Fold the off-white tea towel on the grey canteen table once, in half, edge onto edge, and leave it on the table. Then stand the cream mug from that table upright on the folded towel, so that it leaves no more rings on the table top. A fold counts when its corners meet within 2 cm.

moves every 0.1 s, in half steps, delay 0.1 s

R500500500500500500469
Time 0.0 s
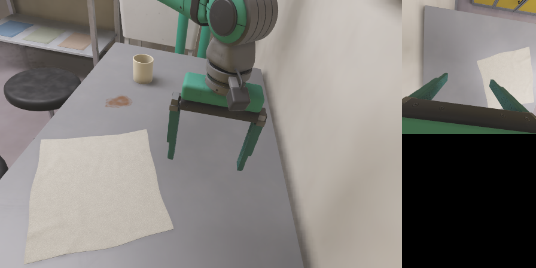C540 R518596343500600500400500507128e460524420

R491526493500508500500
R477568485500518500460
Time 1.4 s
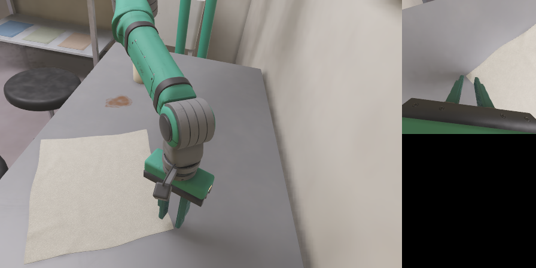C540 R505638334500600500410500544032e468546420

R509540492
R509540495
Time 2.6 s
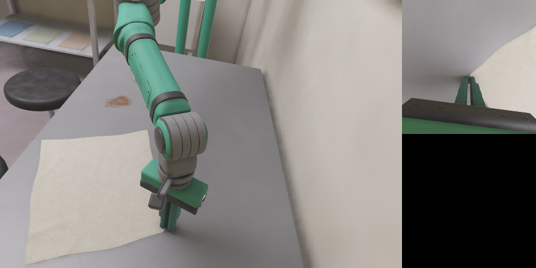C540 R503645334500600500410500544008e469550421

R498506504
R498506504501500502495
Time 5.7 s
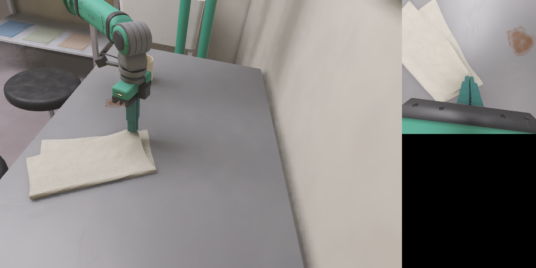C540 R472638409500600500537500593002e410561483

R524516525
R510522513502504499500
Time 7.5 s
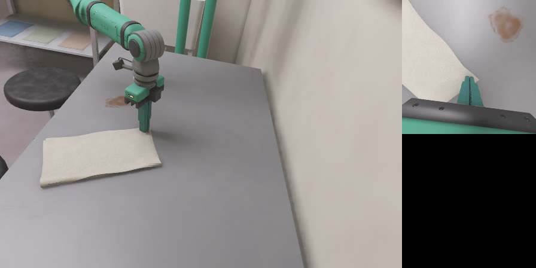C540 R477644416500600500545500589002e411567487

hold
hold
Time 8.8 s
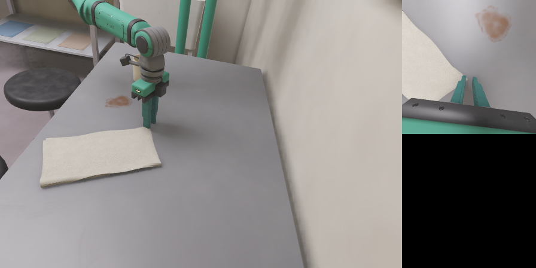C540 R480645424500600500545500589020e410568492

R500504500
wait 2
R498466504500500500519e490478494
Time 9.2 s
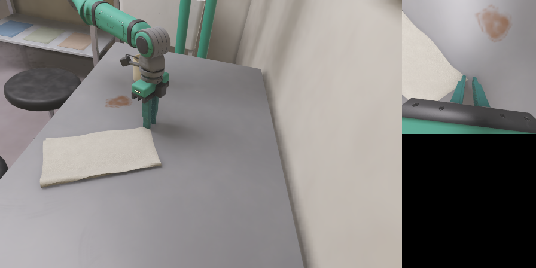C540 R480645424500600500545500589020e410568492

R493430511500500500538e479462503
R474418534496502493500e466462557
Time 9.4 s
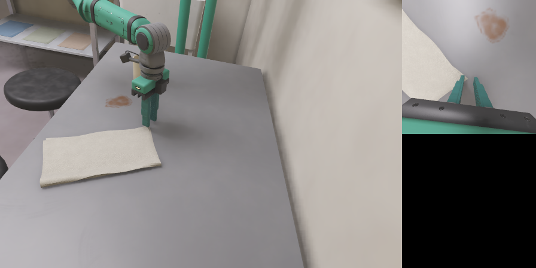C540 R479638425500600499545500589058e408564492

R456426559493504483519e460468621
R443430576491506480500e465468665
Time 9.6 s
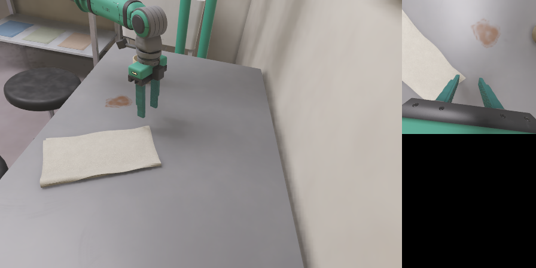C540 R474630431505600496546501589077e404561504

R442434583488506479519e480470682
R446442590488504479500
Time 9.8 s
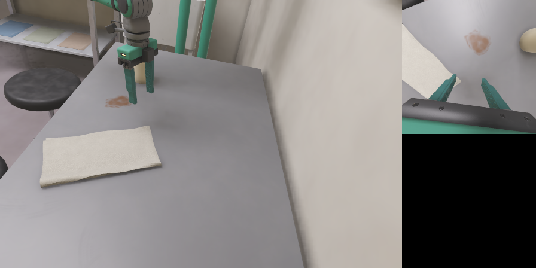C540 R468623440513599491548501587096e401557524

R454454595491504480510
R460466598491504480500
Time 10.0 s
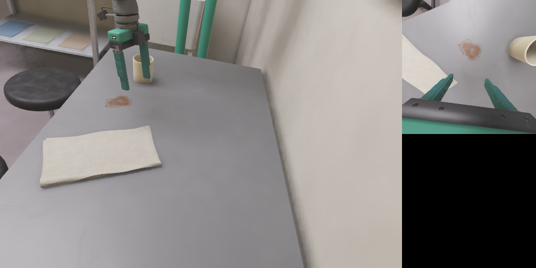C540 R463617450520597487550501587106e404555545

R468478603492504482507
R478490608492504482500e584482678
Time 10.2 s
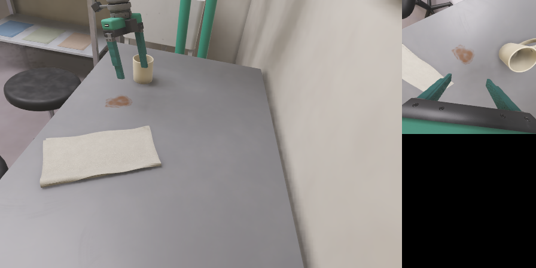C540 R459615460526595483551501586113e410554565

R483498612492504482508
R485504616492506482500
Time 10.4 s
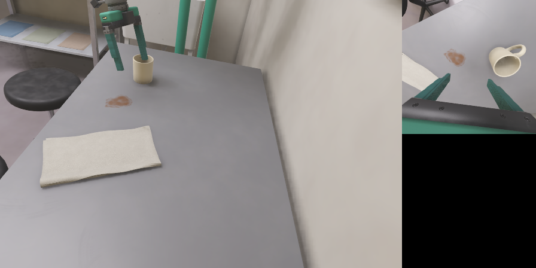C540 R458615473532592479552501585121e421552584

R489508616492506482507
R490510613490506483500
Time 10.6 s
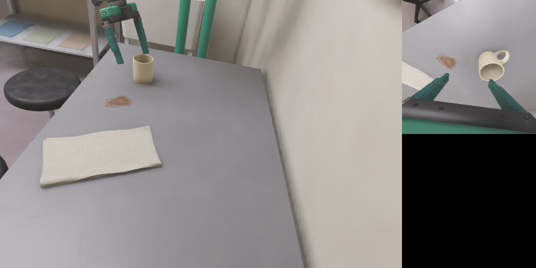C540 R456615486538589475555501584128e436550600

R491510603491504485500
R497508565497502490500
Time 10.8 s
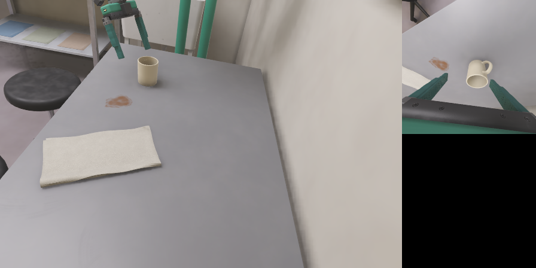C540 R455616497542585470556501583128e451548611

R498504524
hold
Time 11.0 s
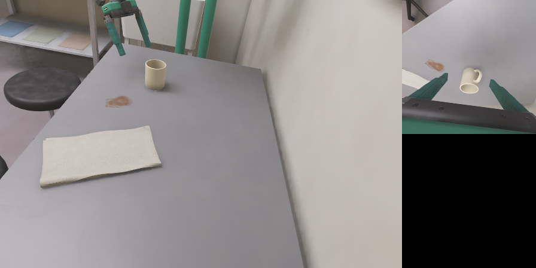C540 R455617500544585469557501582128e454548613

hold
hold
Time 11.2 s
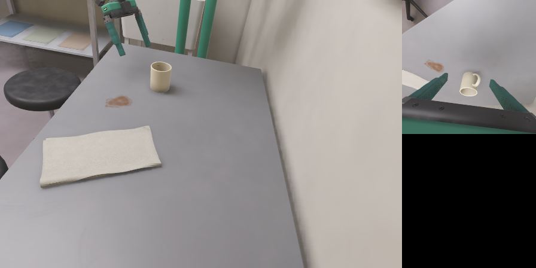C540 R455617500544585470556500583128e454547613

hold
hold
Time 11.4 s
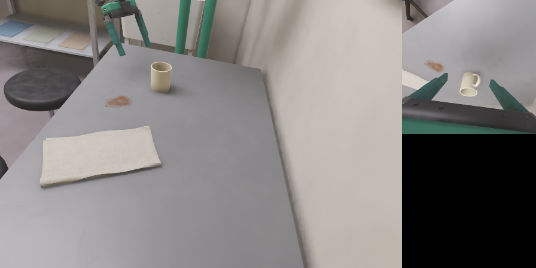C540 R455617500544585470556500583128e454547613

hold
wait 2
R506502455504498507472
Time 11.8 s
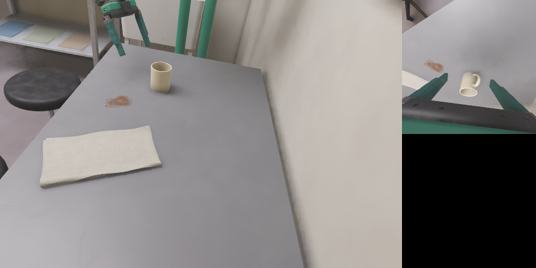C540 R455617500543585470556500583128e454547613

R512504407509496515460
R517504383511494519460
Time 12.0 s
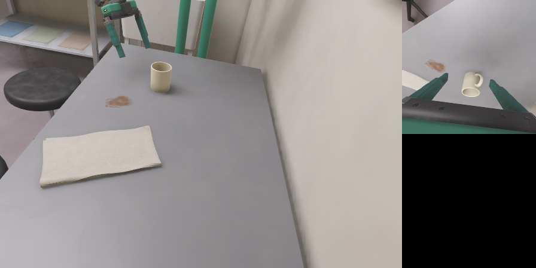C540 R456617490539588474555500584096e442550605

R517504383511496519460
R518508385510496517460
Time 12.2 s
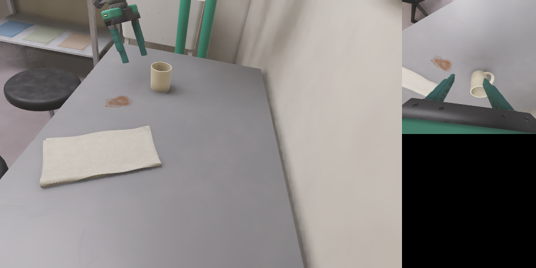C540 R458618478534592479553500585057e427553590

R519512387508496518469
R519516391508498518500
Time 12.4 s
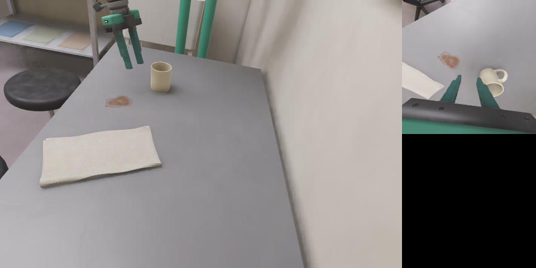C540 R460619466528594483552500585026e415556572

R521520394508498518494
R523526398507496517500
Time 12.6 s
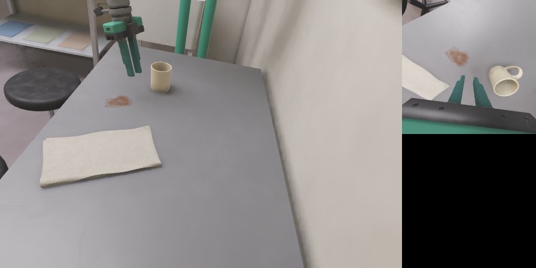C540 R462621455522597487551500586020e407559552

R525530401506496515493e471518336
R526534403506498515500e485514341
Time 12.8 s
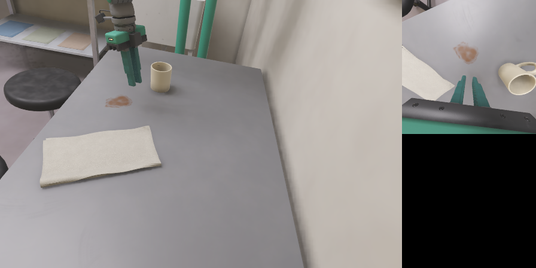C540 R465625444517598490550500587013e404561534

R526536406506498515495e498514348
R527538408508496514500e511514354
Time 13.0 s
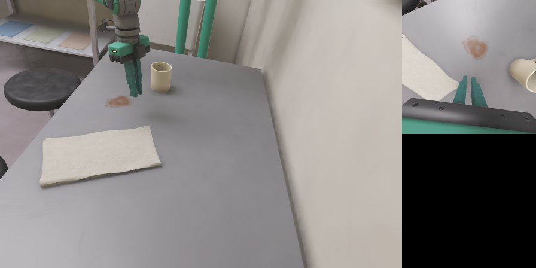C540 R468629434512599493549500587006e404563518

R527538408508496514494e521512360
R525538409506498515500e530508366
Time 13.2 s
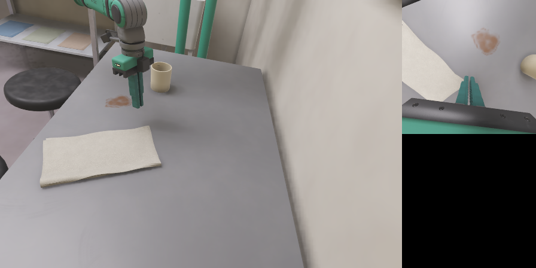C540 R471633424507600497548499588000e406564502

R525536416505498513500e533504383
R515522447503498510500
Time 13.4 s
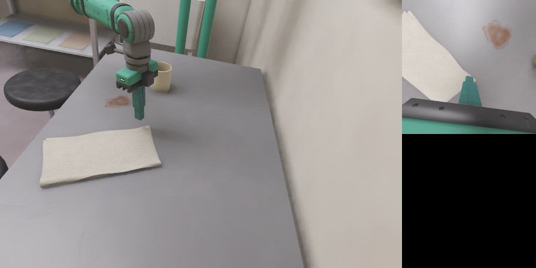C540 R474637415502600500547499588000e410565488

R504508479
hold
